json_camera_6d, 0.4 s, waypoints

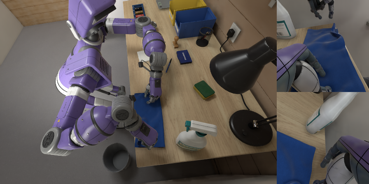R 30 210 571, -10 66 74, 92 35 -20, 18, tips 16 22 124, 16 68 125, 6 44 73, -10 40 65. L 48 38 741, -32 56 76, -28 -82 49, 13, tips 15 -27 124, 15 -66 125, 6 -44 74, -10 -40 66. Camera 672, -10 -52 -85
{"right": {"position": [0.030, 0.210, 0.571], "rotation": [0.391, -0.660, 0.641, 0.915, 0.351, -0.197], "gripper": 0.018, "thumb": [0.016, 0.022, 0.124], "index": [0.016, 0.068, 0.125], "middle": [0.006, 0.044, 0.073], "ring": [-0.010, 0.040, 0.065]}, "left": {"position": [0.048, 0.038, 0.741], "rotation": [-0.905, 0.055, -0.422, -0.279, -0.825, 0.492], "gripper": 0.013, "thumb": [0.015, -0.027, 0.124], "index": [0.015, -0.066, 0.125], "middle": [0.006, -0.044, 0.074], "ring": [-0.010, -0.040, 0.066]}}

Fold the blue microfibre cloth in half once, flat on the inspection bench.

{"right": {"position": [0.045, 0.214, 0.585], "rotation": [0.245, -0.692, 0.679, 0.969, 0.204, -0.141], "gripper": 0.018, "thumb": [0.016, 0.023, 0.124], "index": [0.015, 0.069, 0.125], "middle": [0.006, 0.044, 0.074], "ring": [-0.010, 0.040, 0.066]}, "left": {"position": [0.048, 0.038, 0.742], "rotation": [-0.906, 0.055, -0.421, -0.277, -0.827, 0.490], "gripper": 0.000, "thumb": [0.016, -0.040, 0.121], "index": [0.017, -0.053, 0.122], "middle": [0.006, -0.044, 0.069], "ring": [-0.010, -0.040, 0.061]}}
